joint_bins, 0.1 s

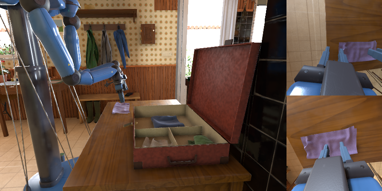R joints -48 13 85 -6 -90 47, 410 118 74, 17 4 -98, 1 -100 -3, 37. L joints 28 -8 115 19 -92 -35, 426 318 114, 36 -17 -92, -19 -98 11, 31. Torso joints 705. Base. Camera 505 -1019 388, 5 97 -24, 100 -6 -2

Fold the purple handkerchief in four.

127 134 121 133 123 129 99 132 132 128 129 119 122 85 128 128 128 128
